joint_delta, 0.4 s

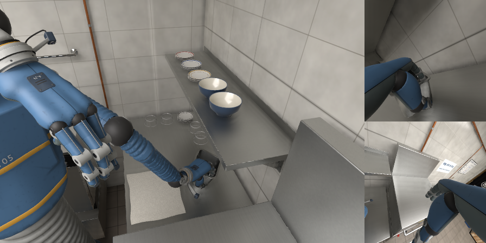R joints 151 11 64 95 113 68 -106, 599 51 1626, 0 0 -100, 100 0 0, 154, tips 26 -17 196, 37 167 199, 7 168 200, -22 168 194. L joints 86 -5 -28 74 103 33 -18, 675 675 940, 7 39 -92, -15 -91 -40, 48, tips 26 -38 198, 37 -111 200, 7 -112 199, -22 -112 194. Torso joints 563. Camera 1019 -175 2003, -42 70 -58, 86 52 0

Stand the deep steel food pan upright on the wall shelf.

L515518540500568549452499t500500500i499500500m500500500
